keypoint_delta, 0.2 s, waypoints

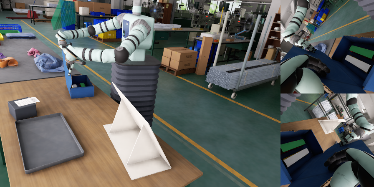R -537 460 1534, -8 97 -22, 57 -14 -81, 51, tips 12 7 104, 18 70 105, 4 71 105. L -419 460 1283, -23 97 8, 27 14 -95, 50, tips 11 -8 104, 18 -70 105, 4 -71 105. Base. Camera 1462, 4 40 91, 100 -10 0

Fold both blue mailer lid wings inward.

R506499502505499497486497497t501500500i500500499m500499499 L505499504501501506490498493t501500500i500500500m499500500 B500500500
